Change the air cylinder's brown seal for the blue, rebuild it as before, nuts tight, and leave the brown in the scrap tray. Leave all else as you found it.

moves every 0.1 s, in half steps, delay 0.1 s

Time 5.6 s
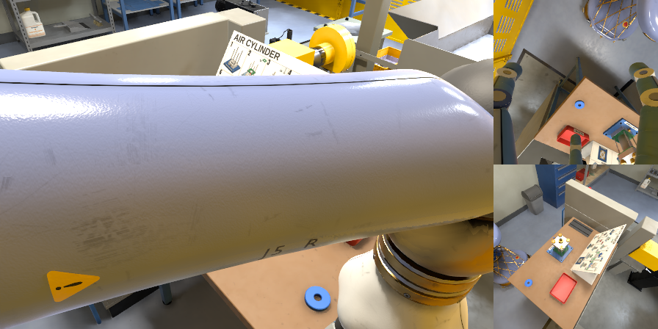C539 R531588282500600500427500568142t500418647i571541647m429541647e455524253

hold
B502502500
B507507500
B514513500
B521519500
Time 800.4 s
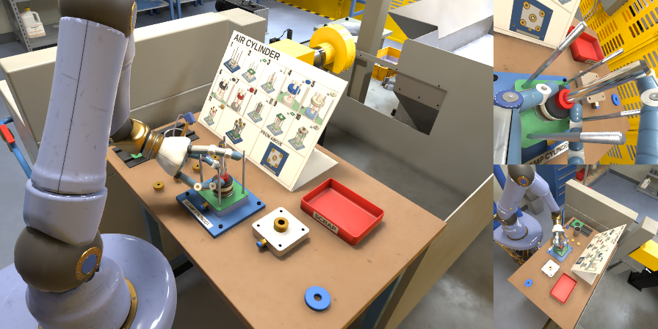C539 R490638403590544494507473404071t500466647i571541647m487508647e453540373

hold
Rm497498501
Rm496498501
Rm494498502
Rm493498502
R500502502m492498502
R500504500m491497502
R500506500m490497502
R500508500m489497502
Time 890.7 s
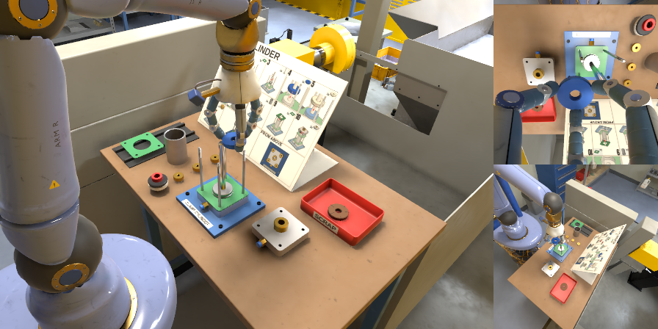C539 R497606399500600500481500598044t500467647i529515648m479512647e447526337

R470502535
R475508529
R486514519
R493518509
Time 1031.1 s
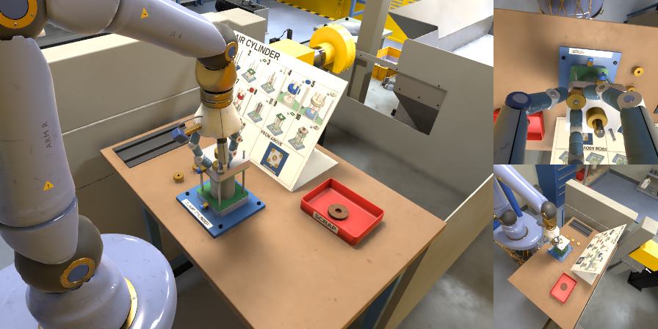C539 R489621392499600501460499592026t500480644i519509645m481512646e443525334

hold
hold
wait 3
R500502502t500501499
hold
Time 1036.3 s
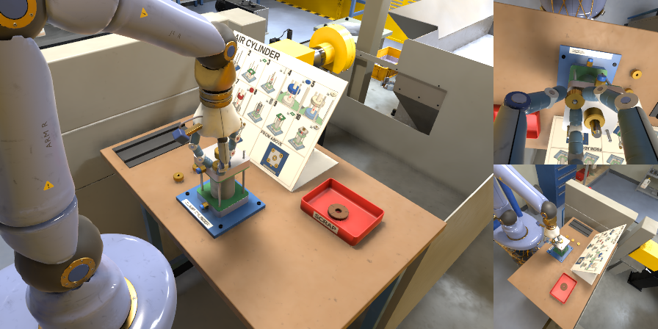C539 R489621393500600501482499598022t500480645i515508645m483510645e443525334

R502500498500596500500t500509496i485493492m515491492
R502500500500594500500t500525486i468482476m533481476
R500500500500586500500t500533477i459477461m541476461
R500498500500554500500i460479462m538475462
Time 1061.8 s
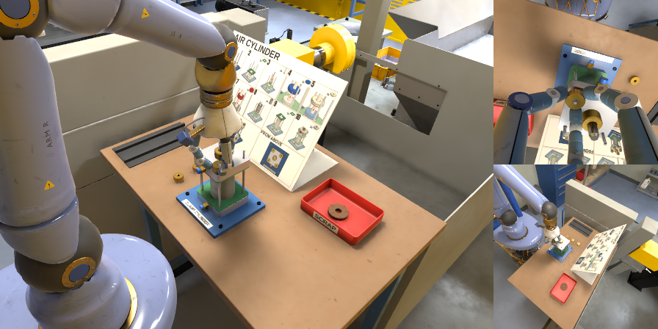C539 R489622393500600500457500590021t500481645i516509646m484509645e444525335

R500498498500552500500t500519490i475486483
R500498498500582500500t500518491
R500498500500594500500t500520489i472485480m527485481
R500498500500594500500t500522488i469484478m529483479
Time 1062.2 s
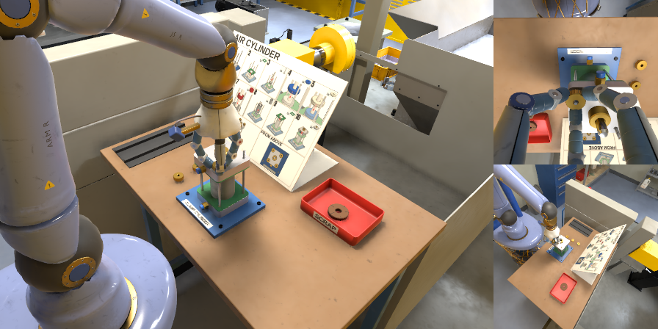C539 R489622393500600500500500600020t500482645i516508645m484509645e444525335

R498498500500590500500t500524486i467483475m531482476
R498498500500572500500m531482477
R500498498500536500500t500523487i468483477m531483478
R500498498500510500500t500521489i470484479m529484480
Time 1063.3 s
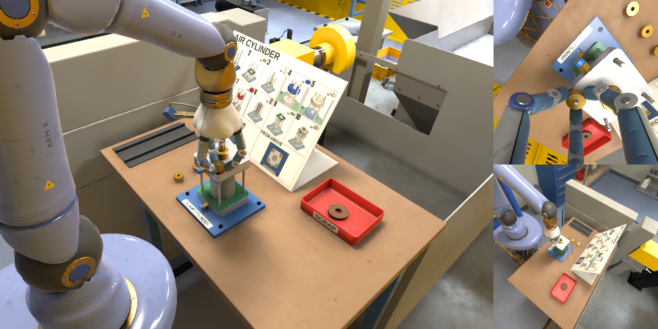C539 R489622393500600500557500582025t500480645i518510646m482511645e444525334

Rt500498500i501501500m498501500
Rt500497500i502501500m498501500
Rt500499500
R500500500500482500500t500499500i502502500
R500500500500446500500t500498501i502502500m498501501
R500498500500418500500t500497501m498501501
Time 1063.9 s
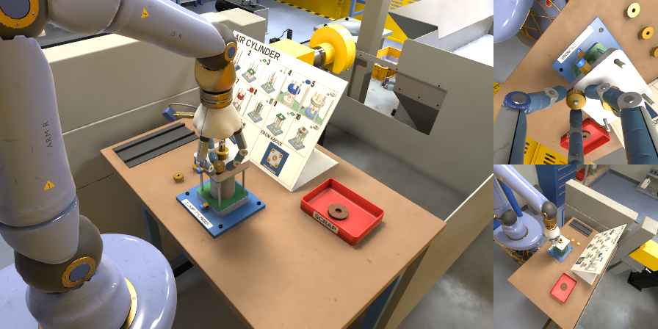C539 R489622393500600500547500588030t500478645i520511646m480512645e444525334

R500498500500408500500t500497501m498501501
R500500500500406500500t500498501i501501501
R500500502500408500500
R500500502500428500500
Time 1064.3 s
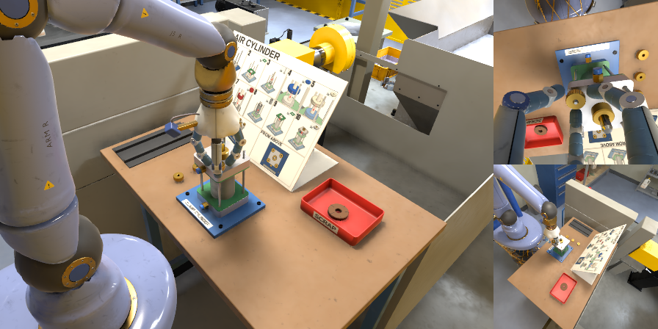C539 R489622393500600500480500598034t500475646i522513646m479513646e444525334

R500500500500464500500
Rm499500500
hold
hold
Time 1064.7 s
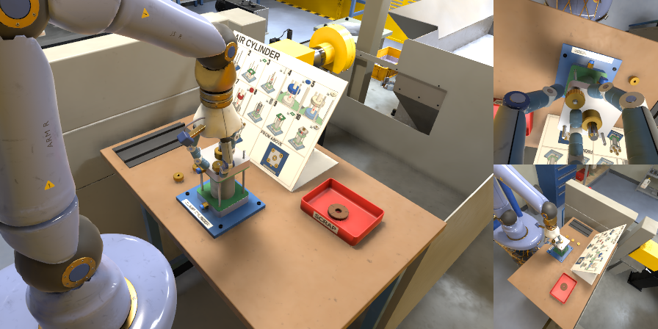C539 R489622393500600500456500590035t500474647i522513647m478513646e444525335

Rt500505500i495497500m504498500
hold
Rt500505500i495497500
Rt500501500i499499499m501500500
Rt500507497i491494495m508495496
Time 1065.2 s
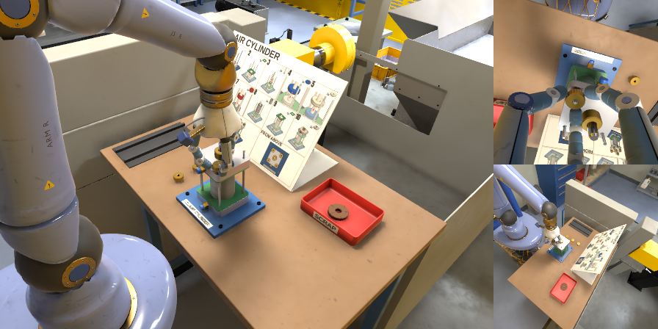C539 R489622393500600500457500590026t500479647i517510647m481511646e444525334

Rt500515493i482489490m517490491
Rt500522488i474485483m525486484
Rt500517491i479488487m519489488
R500498500500518500500t500515493i482489490m516490491
R500498500500554500500
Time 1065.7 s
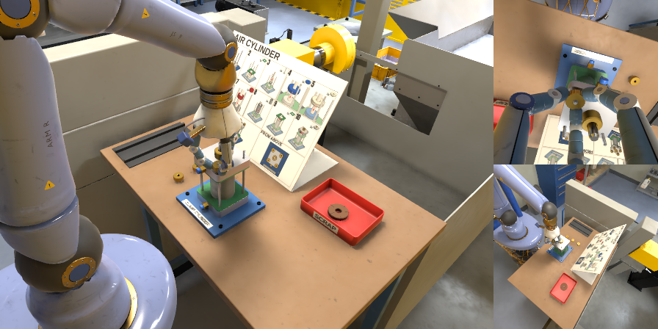C539 R489622393500600500458500591020t500481646i515509645m485509645e444525335

R500498500500582500500i482489489
R500498498500592500500t500517492i480488487m519489489
R500498498500594500500t500519490i478487485m520487487
R498498500500592500500t500520489i476485483m522486485
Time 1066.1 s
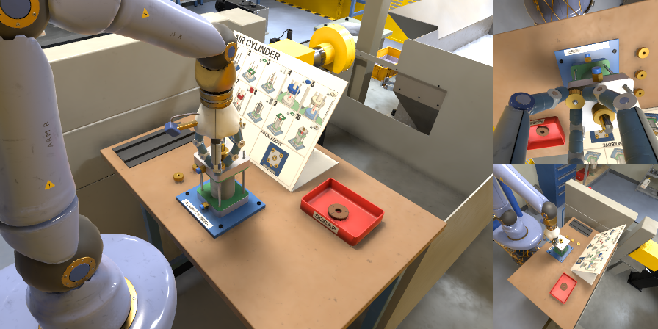C539 R489622393500600500518500598020t500481646i515509645m485510645e444525335

R498498500500572500500t500519490i477486484m521486486
R498498500500536500500i477487485
Rm520484486
hold
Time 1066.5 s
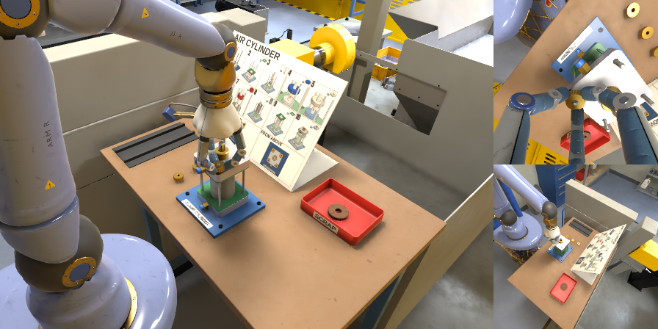C539 R489622393500600500557500582020t500482645i515507645m485511645e444525335

hold
Rt500510495i486494493m511490493
Rt500501500i499499500m501499500
Rt500499500i501500500m500501500
Rt500499500i501500500m499501500
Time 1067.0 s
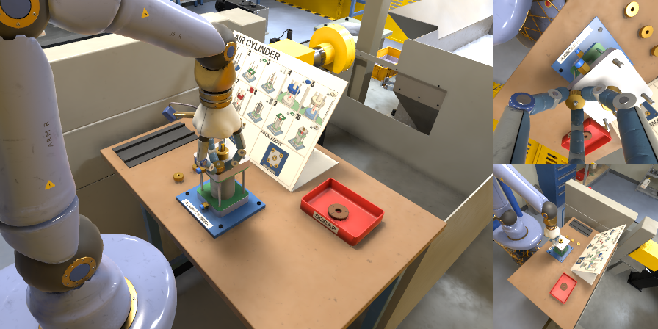C539 R489622393500600500557500582022t500481646i516508646m484512646e444525334

Rt500498499i501501499m499500499
Rt500498499i502501499m498500499
Rt500497500i503501500m498501500
Ri502501500m498501500
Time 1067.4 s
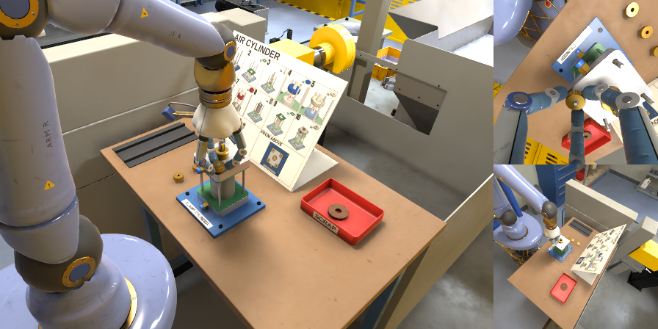C539 R489622393500600500557500582027t500478645i518509645m482513645e444525334

R500500500500482500500i502501500m499500500
R500500500500446500500t500498501i502502501m498500501
R502500500500418500500t500498501i502502501m498499501
R502500500500408500500t500498501i502502501m497500501
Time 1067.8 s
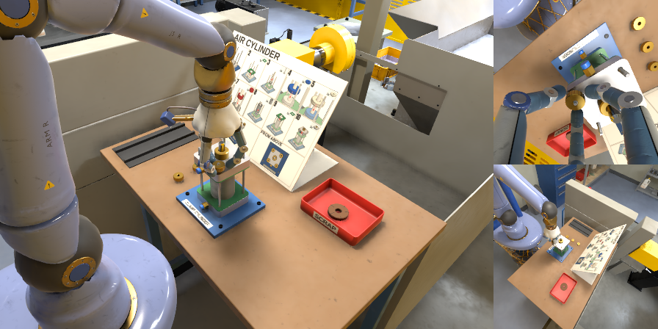C539 R489622393500600500524500597032t500476646i521511646m480513646e444525334

R502502500500406500500
R500502500500408500500t500499500i501501500
R500500500500430500500
R500500500500466500500
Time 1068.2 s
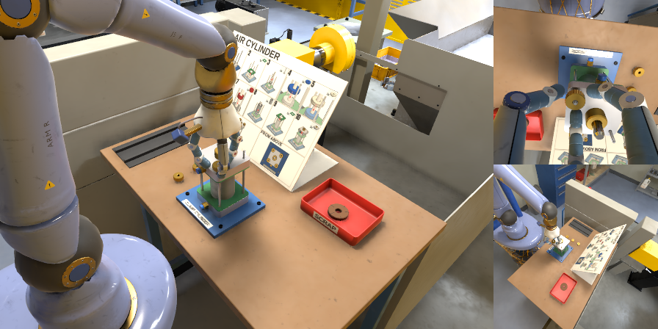C539 R489622393500600500461500592035t500475647i522512646m478513646e444525335

R500500500500490500500
hold
hold
Rt500505500i496498500m503497500
hold
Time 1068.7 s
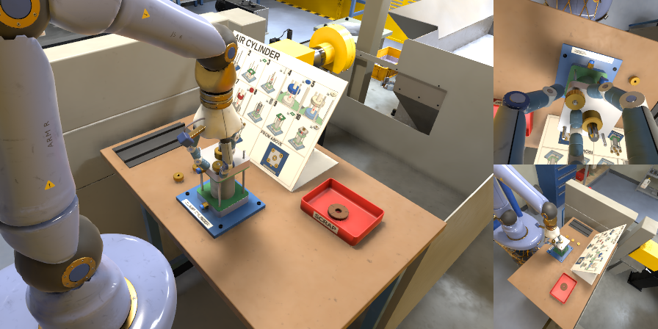C539 R489622393500600500457500590034t500475646i522512646m478513646e444525335

Rt500505500m504498500
Rt500503500i497498500m504498500
Rt500508497i490495496m510495496
Rt500518491i478487487m522487487
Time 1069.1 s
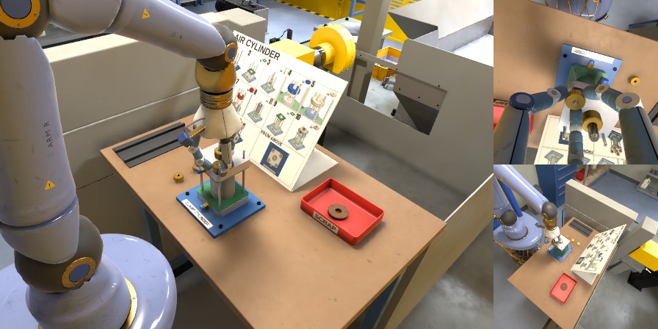C539 R489622393500600500457500590023t500480647i517510646m483510646e444525335

R500500500500518500500t500519490i478488486m522487486
R500498500500554500500t500516492i480489488m519489488
R498498500500582500500
R498498500500592500500t500516492m519489488
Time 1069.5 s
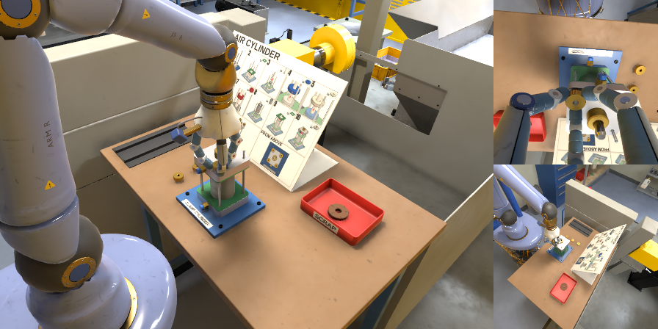C539 R489622393500600500492500600020t500482646i516508645m484509645e444525335

R500498500500594500500
R500498500500592500500
R500496500500572500500
R500496500500536500500
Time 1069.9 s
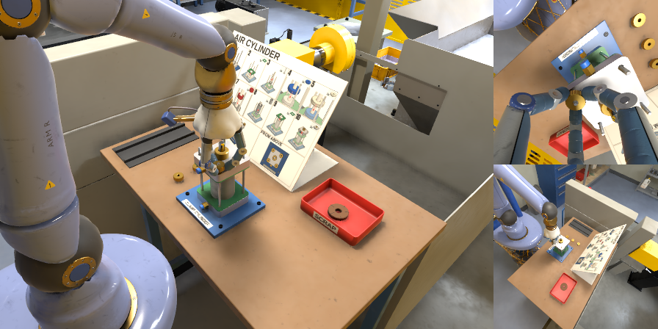C539 R489622393500600500554500584020t500482646i516508645m484509645e444525335

hold
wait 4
R500494500
hold
hold
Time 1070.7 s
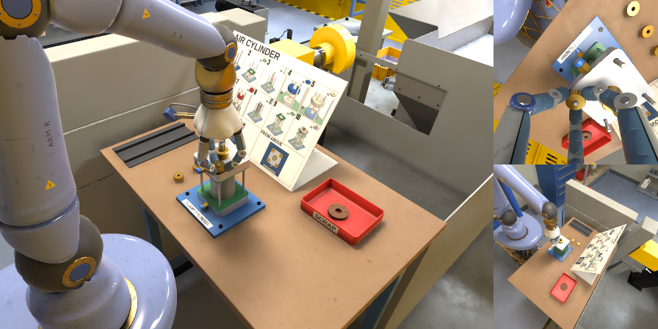C539 R489622393500600500557500582021t500482646i516508645m484509645e444525335

Rt500509496i488495494m511494494
Rt500501500i499499500m501499500
Rt500499500i501500500m499500500
Rt500499500i501501500m499501500
Rt500498499i501501499m499501499
Rt500498499i502501499m498501499
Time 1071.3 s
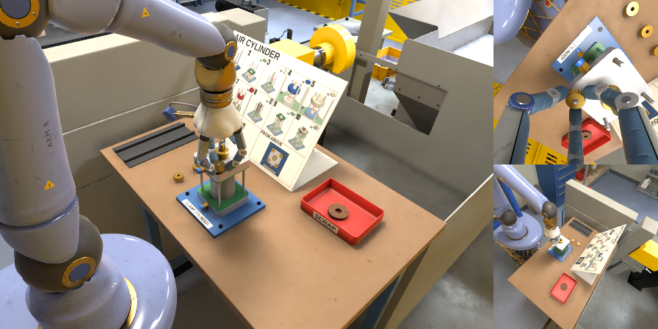C539 R489621393500600500557500582025t500479646i518509646m482510646e444525335

Rt500497500i503502500m498502500
hold
R498500500500482500500t500497501i502502501m498501501
R498500500500446500500i502502501m498501501
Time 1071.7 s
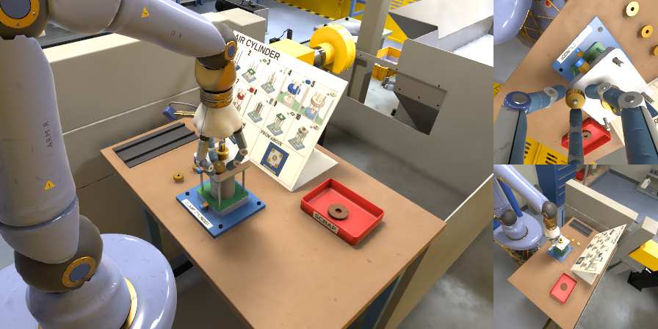C539 R489621393500600500552500585031t500476646i521511646m480512646e444525335

R500500500500418500500
R500498500500408500500t500499500m498501500
R500498500500406500500m499501500
R500500500500408500500
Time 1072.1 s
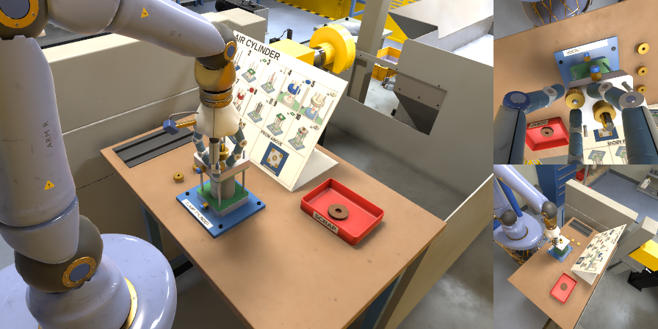C539 R489621393500600500488500599035t500474647i522512646m478513646e444525334

R502500500500428500500
R500500500500466500500
R500500500500492500500
hold
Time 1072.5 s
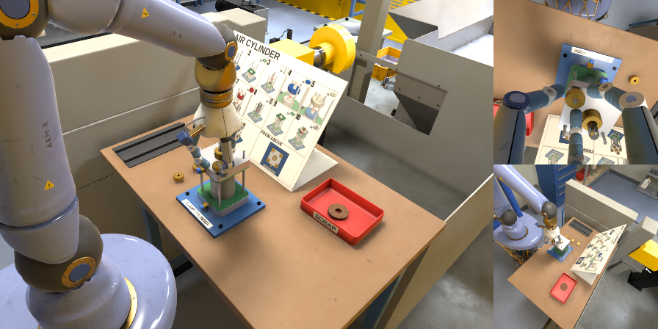C539 R489621393500600500457500590035t500474646i522512646m478513646e444525334

hold
R500498500500500500500
Rt500502500i498499500m501499500
Rt500505500i496498500m504498500
Ri496498500
Rt500505500i496498500m504498500
Rt500503499i496498499m503498499
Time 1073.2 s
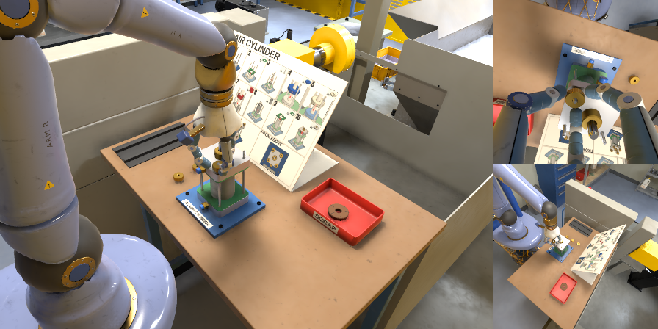C539 R489621393500600500457500590027t500479647i519511647m481511646e444525334

Rt500513494i484491492m515491492
R500500500500504500500t500518491i479488487m521488487
R500500500500534500500m519489488
R500498500500570500500
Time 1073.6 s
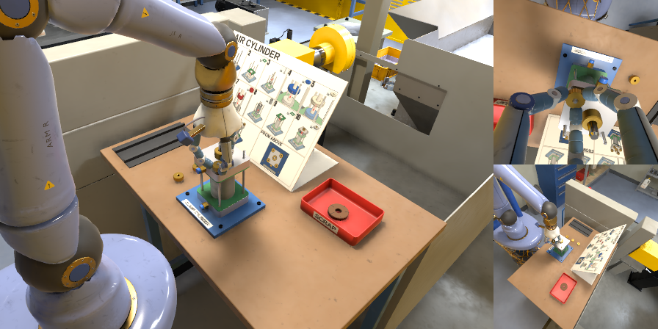C539 R489621393500600500461500592020t500481646i516509645m485509645e444525334

R500498500500590500500t500517491i479487486m519488488
R500498500500596500500t500519489i477486484m521487486
R498498500500592500500
R498498502500586500500t500520489i477485483m522487485
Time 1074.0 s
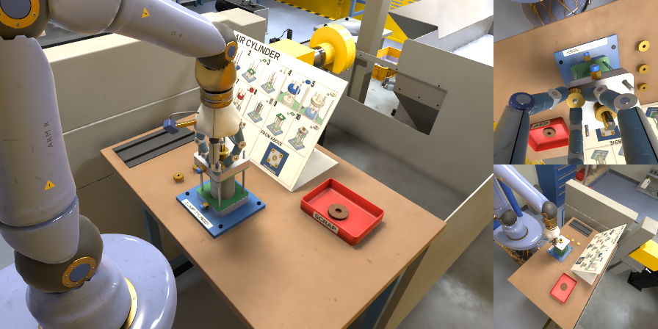C539 R489622393500600500527500596020t500481645i515510645m485509645e444525335

R498498502500554500500t500521488i475483482m524486483
R498498502502520500500t500523487i474482480m526485481
Rm527485481
hold
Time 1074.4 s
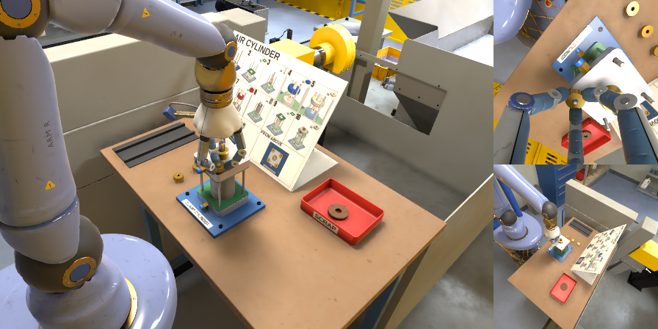C539 R489622393500600500557500582020t500482645i515510645m485509645e444525334

R500500500500500500500
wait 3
Rt500521488i476483482m524486483
Rt500510496i488492494m512493494
Rt500499500i500500501m500500501
Rt500499500i501500500m499501500
Rt500499499i501501499
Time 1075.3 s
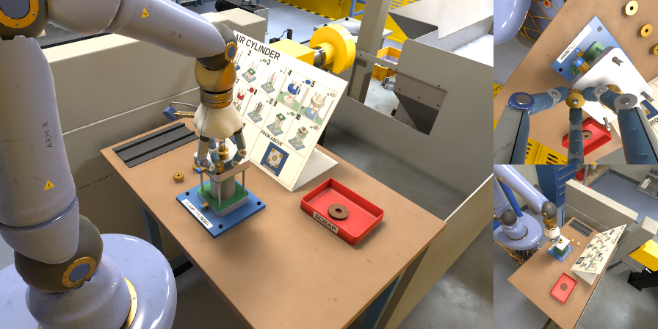C539 R489621393500600500557500582024t500479646i516511646m483510645e444525334

Rt500499499i501501499m499501499
Rt500498500i502501500m498501500
Rt500498500i502501500m498501500
R500500500500498500500m499501500
R500498500500470500500t500498500i503501500m498501500
R498498500500434500500t500498501i503501501m498501501
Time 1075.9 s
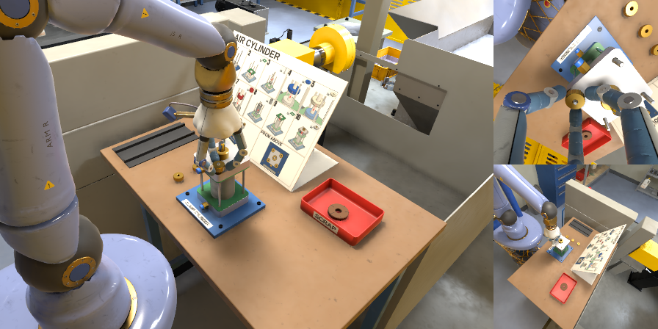C539 R489622393500600500554500584029t500477645i518512645m481511645e444525334

R498498498500414500500t500498501i503501501m497501501
R500500498500406500500m498501501
R502500500500406500500m498501501
R502500500500412500500
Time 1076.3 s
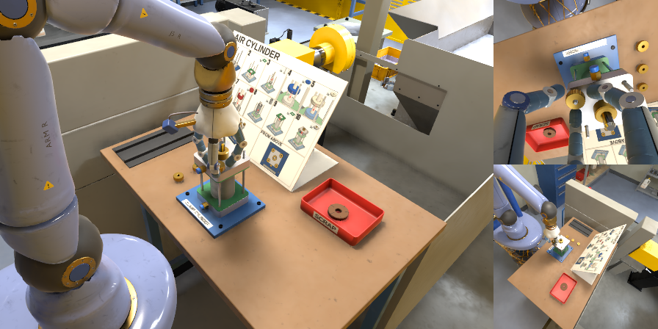C539 R489622393500600501492499600034t500475646i521513646m479512646e444525334

R500498500500440500500t500499500
R500498500500474500500i501500500
hold
R500500500
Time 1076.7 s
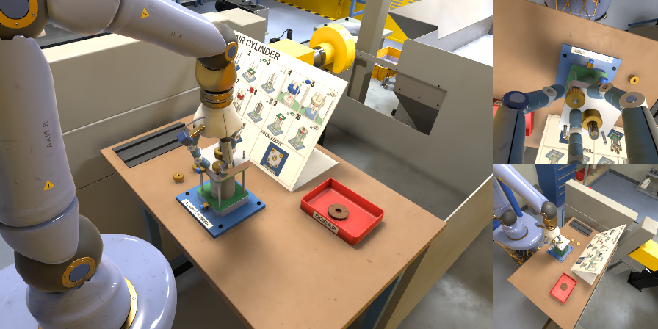C539 R489621393500600501456499590035t500474646i522513646m478513647e444525334

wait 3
R500502500
hold
hold
Rm501500500
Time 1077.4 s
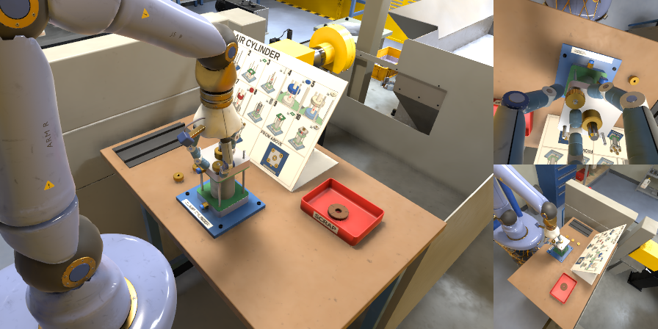C539 R489622393500600501457499590036t500474646i522513646m478513647e444525334

Rt500504500i496498500m504498500
hold
Rt500504500m504497500
Rt500504500i497498500m503498500
Rt500506498i492495497m509495496
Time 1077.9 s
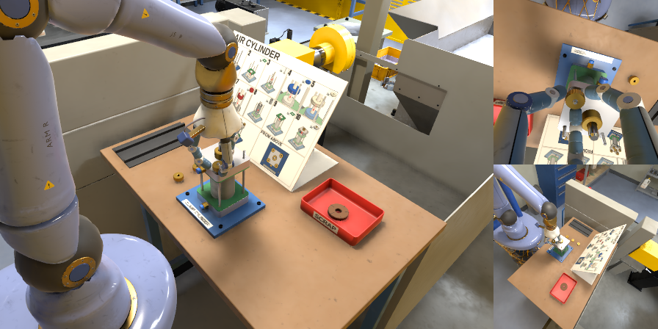C539 R489622393500600501457499590026t500479646i518511646m482510647e444525334

Rt500519491i477486486m524486485
Rt500526484i469482476m533481474
R500500498500502500500t500519490i477487485m525485484
R500498498500528500500t500516492i481489489m521487487
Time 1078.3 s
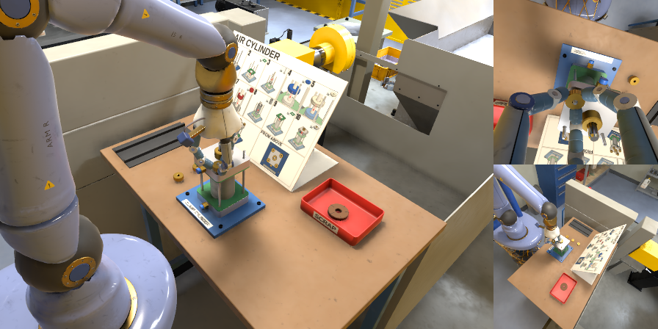C539 R489622393500600501457499590020t500482645i515509645m485510646e444525334

R500498500500564500500i482489489m520487487
R500498500500586500500t500517492i479489487m522485485
R500500498500594500500t500519490i476488485m524483483
R500500498500594500500t500521488i474487482m526482480
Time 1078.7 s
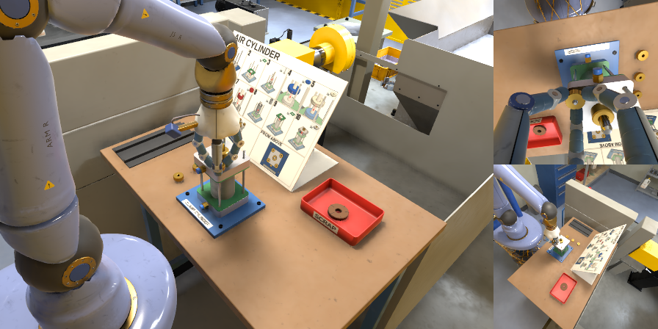C539 R489622393500600501515499599020t500482645i515508645m485510646e444525334

R500498500500590500500t500520489i475487483m525482481
R500498500500562500500m525482482
Ri476487484
R500498498500504500500
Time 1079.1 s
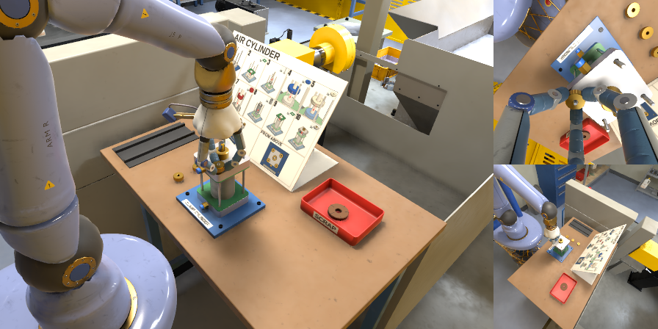C539 R489622393500600500557499582020t500482645i515509645m485510646e444525334

hold
Rt500517491i478488486m522484484
Rt500508496i489494494m511492494
Rt500499500i500500501m500500501
Ri501500500m499500500
Rt500499500i501501500m499501500
Rt500498500i501501499m499501499
Rt500497499i502501499m498501499
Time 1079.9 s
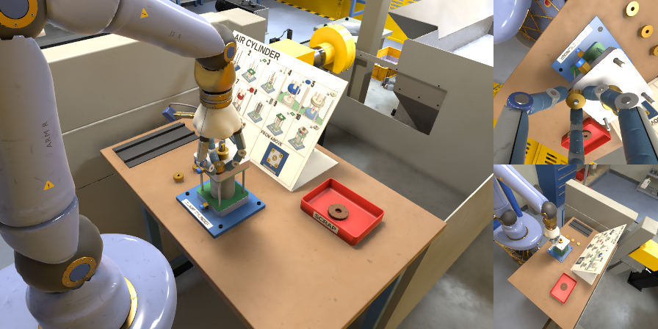C539 R489622393500600500557499582025t500479645i517510646m483511646e443525334

R500500500t500497499m497501499
Rt500499500m498500500
Rt500499501i502501501m497501501
Rt500499501i503502501
R500500500500472500500t500498501
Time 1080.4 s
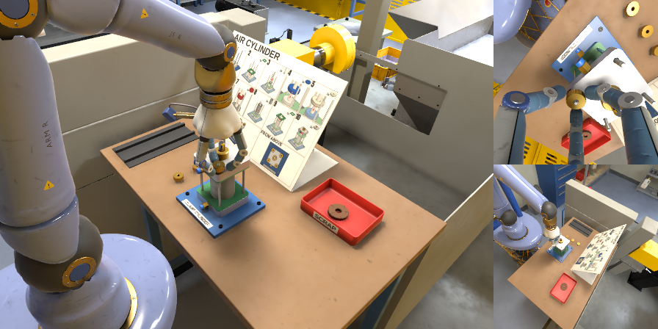C539 R489622393500600500557500582031t500476645i520511645m480512646e444525334

R500500500500436500500i502501501m498500500
R500498500500414500500
R498498500500406500500m499500500
R498500500500406500500
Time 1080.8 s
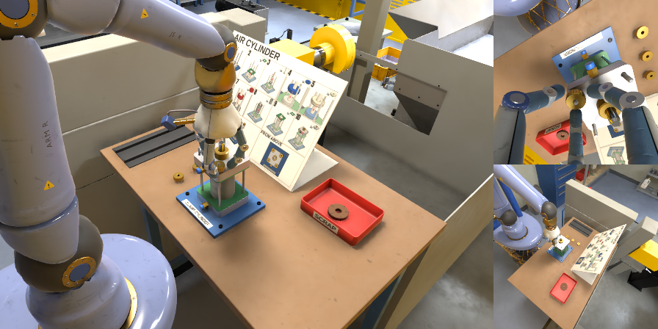C539 R489622393500600501510499599035t500475646i522513646m478513646e443525334

R500500500500410500500
R500500500500438500500
R500500500
R500500500498496500500
